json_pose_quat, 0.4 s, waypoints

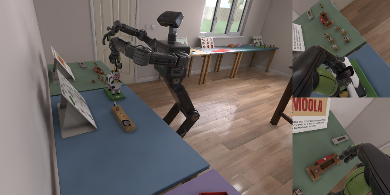R 448 -516 331, 6 -7 -100, 64 -76 9, 76, tips 15 1 124, 24 92 125, 6 92 125, -10 41 66, -22 39 60. L 419 -65 248, -15 6 -99, -12 99 7, 5, tips 15 -36 124, 24 -56 125, 6 -55 125, -10 -43 56, -22 -42 51. Base. Camera 617 1206 650, -29 -84 -46, -95 30 6
{"right": {"position": [0.448, -0.516, 0.331], "rotation": [0.042, 0.938, 0.343, 0.016], "gripper": 0.076, "thumb": [0.015, 0.001, 0.124], "index": [0.024, 0.092, 0.125], "middle": [0.006, 0.092, 0.125], "ring": [-0.010, 0.041, 0.066], "little": [-0.022, 0.039, 0.060]}, "left": {"position": [0.419, -0.065, 0.248], "rotation": [0.072, 0.063, -0.995, -0.033], "gripper": 0.005, "thumb": [0.015, -0.036, 0.124], "index": [0.024, -0.056, 0.125], "middle": [0.006, -0.055, 0.125], "ring": [-0.010, -0.043, 0.056], "little": [-0.022, -0.042, 0.051]}, "base": [0.000, 0.000, 0.000]}

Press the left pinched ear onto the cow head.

{"right": {"ring": [-0.010, 0.041, 0.065], "little": [-0.021, 0.039, 0.060]}, "left": {"gripper": 0.029, "thumb": [0.015, -0.026, 0.124], "index": [0.024, -0.068, 0.125], "middle": [0.006, -0.071, 0.125], "ring": [-0.010, -0.042, 0.060], "little": [-0.022, -0.041, 0.054]}}
